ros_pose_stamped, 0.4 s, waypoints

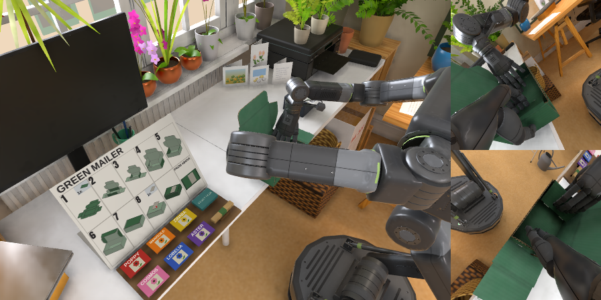R 465 -126 779, 3 -49 -87, -4 87 -49, 30, tips 56 104 74, 27 143 97, 4 154 101, -18 145 97, -40 123 85. L 450 102 779, 0 -13 -99, -4 99 -13, 39, tips 15 -21 124, 21 -74 125, 4 -75 125, -12 -72 122, -28 -74 109. Base. Camera 52 760 1609, 48 -54 -69, -76 -65 -2
right_pose: {position: {x: 0.4646, y: -0.1257, z: 0.7793}, orientation: {x: -0.023, y: 0.967, z: -0.252, w: 0.009}}
right_gripper: {position: 0.0297}
right_thumb: {thumb_x: 0.0559, thumb_y: 0.1038, thumb_z: 0.0741}
right_index: {index_x: 0.0268, index_y: 0.1432, index_z: 0.0972}
right_middle: {middle_x: 0.0044, middle_y: 0.1538, middle_z: 0.1012}
right_ring: {ring_x: -0.0175, ring_y: 0.1451, ring_z: 0.0974}
right_little: {little_x: -0.0398, little_y: 0.1227, little_z: 0.0850}
left_pose: {position: {x: 0.4497, y: 0.1016, z: 0.7795}, orientation: {x: -0.020, y: 0.998, z: -0.065, w: 0.000}}
left_gripper: {position: 0.0385}
left_thumb: {thumb_x: 0.0152, thumb_y: -0.0211, thumb_z: 0.1238}
left_index: {index_x: 0.0209, index_y: -0.0739, index_z: 0.1250}
left_middle: {middle_x: 0.0042, middle_y: -0.0754, middle_z: 0.1249}
left_ring: {ring_x: -0.0120, ring_y: -0.0719, ring_z: 0.1219}
left_little: {little_x: -0.0279, little_y: -0.0736, little_z: 0.1090}
base: {forward: 0.0000, left: 0.0000, turn_left: 0.000}

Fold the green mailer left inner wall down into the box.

right_pose: {position: {x: 0.4633, y: -0.1292, z: 0.7732}, orientation: {x: -0.022, y: 0.961, z: -0.277, w: 0.005}}
right_gripper: {position: 0.0266}
right_thumb: {thumb_x: 0.0565, thumb_y: 0.1038, thumb_z: 0.0740}
right_index: {index_x: 0.0268, index_y: 0.1427, index_z: 0.0973}
right_middle: {middle_x: 0.0032, middle_y: 0.1468, middle_z: 0.1085}
right_ring: {ring_x: -0.0183, ring_y: 0.1448, ring_z: 0.0978}
right_little: {little_x: -0.0399, little_y: 0.1227, little_z: 0.0849}
left_pose: {position: {x: 0.4489, y: 0.1072, z: 0.7715}, orientation: {x: -0.020, y: 0.999, z: -0.027, w: 0.000}}
left_gripper: {position: 0.0296}
left_thumb: {thumb_x: 0.0160, thumb_y: -0.0256, thumb_z: 0.1232}
left_index: {index_x: 0.0208, index_y: -0.0688, index_z: 0.1247}
left_middle: {middle_x: 0.0042, middle_y: -0.0723, middle_z: 0.1249}
left_ring: {ring_x: -0.0121, ring_y: -0.0686, ring_z: 0.1209}
left_little: {little_x: -0.0279, little_y: -0.0715, little_z: 0.1090}
